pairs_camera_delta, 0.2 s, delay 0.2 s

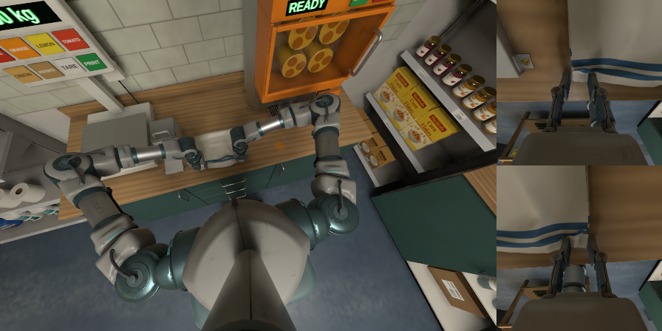R -37 -36 864, -1 36 93, 98 -19 8, 30. L -236 10 846, 0 36 93, 98 -21 8, 30. Base. Head -16 69. Camera 811, 0 -36 -93

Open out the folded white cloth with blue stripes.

R: position x=+5 y=-3 z=-4 rotation rx=+0.0 ry=+0.0 rz=-0.1 grip=+1 | L: position x=-4 y=+0 z=-5 rotation rx=-0.1 ry=-0.1 rz=+0.0 grip=+1 | base forward=+0 left=+0 turn_left=+0.0
